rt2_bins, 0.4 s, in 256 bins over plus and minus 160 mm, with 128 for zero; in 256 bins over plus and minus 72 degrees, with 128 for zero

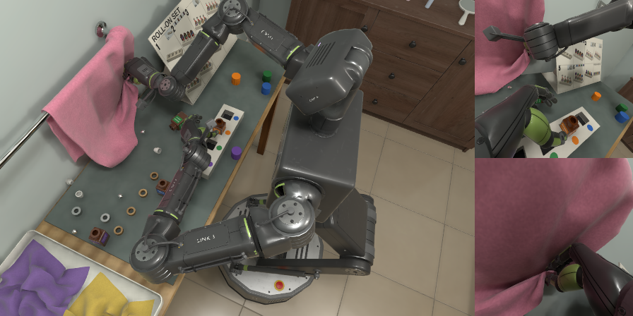R 654 -216 945, 58 -27 -77, 70 -32 64, 0, tips 17 38 125, 25 52 126, 6 50 126, -10 42 57, -22 42 51. L 347 -121 908, -31 -70 -64, -91 41 0, 61, tips 15 -9 124, 24 -85 126, 7 -85 125, -10 -40 66, -22 -39 60. Base. Camera 141 491 1836, 7 -49 -87, -97 -25 6

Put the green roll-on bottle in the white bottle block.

0 124 128 129 128 128 128 150 126 97 134 129 150 129 128 150 131 128 128 131 128 128 131 128 128 128 128 128 128 92 128 128 128 128 128 128 128 128 128 128 128 128 128 128 128 128 128 128
